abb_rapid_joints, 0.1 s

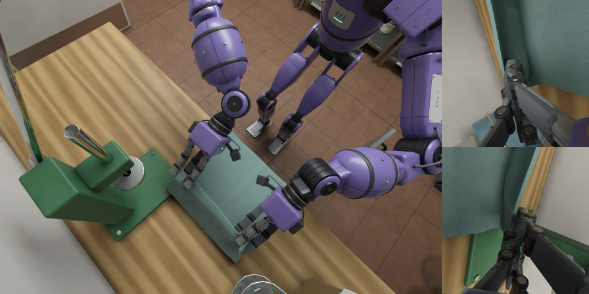R joints 115 41 -100 87 -149 56 9, 801 29 990, 84 6 -54, 54 3 84, 0. L joints 61 57 -26 95 -149 54 -51, 800 260 990, 84 -6 -54, -54 4 -84, 0. Torso joints 442. Camera 855 180 1605, -29 -21 -93, -71 70 7
T_ROB_R: MoveAbsJ [115.3,41.2,-99.7,87.2,-148.6,56.5,9.4], vmax, fine, tool0;
T_ROB_R: g_MoveTo 0.0;
T_ROB_L: MoveAbsJ [60.8,57.2,-25.8,94.6,-148.6,54.0,-50.8], vmax, fine, tool0;
T_ROB_L: g_MoveTo 0.0;
Set_torso [441.5];

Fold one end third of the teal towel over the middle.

T_ROB_R: MoveAbsJ [115.5,42.0,-100.5,92.2,-147.1,59.8,11.1], vmax, fine, tool0;
T_ROB_R: g_MoveTo 0.3;
T_ROB_L: MoveAbsJ [57.5,59.2,-25.2,99.8,-147.6,57.0,-49.0], vmax, fine, tool0;
